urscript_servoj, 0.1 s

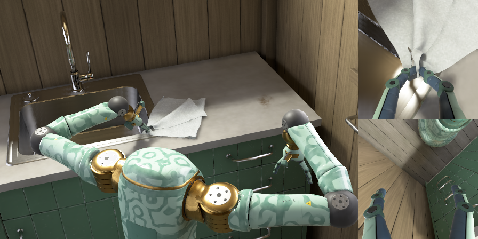R joints 112 76 -76 125 110 -111 -37, 302 -257 987, 0 0 -100, 0 100 0, 83, tips 0 -50 96, 0 49 97. L joints 107 90 -91 124 -100 62 -66, 405 300 929, 58 -13 -80, -22 -98 0, 0, tips 0 6 98, 0 -5 99. Torso joints 272. Camera -764 -604 1856, 71 47 -52, 51 -86 -7
servoj([1.9534, 1.3331, -1.3228, 2.1819, 1.9127, -1.9296, -0.6522]) # right
rq_move(0) # right
set_thumb([0.000, -0.050, 0.096]) # right
set_index([0.000, 0.049, 0.097]) # right
servoj([1.8661, 1.5694, -1.5955, 2.1588, -1.7417, 1.0899, -1.1533]) # left
rq_move(255) # left
set_thumb([0.000, 0.006, 0.098]) # left
set_index([0.000, -0.005, 0.099]) # left
set_torso([0.272])

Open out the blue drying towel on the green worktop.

rq_move(211) # left
set_thumb([0.000, 0.015, 0.096]) # left
set_index([0.000, -0.014, 0.096]) # left
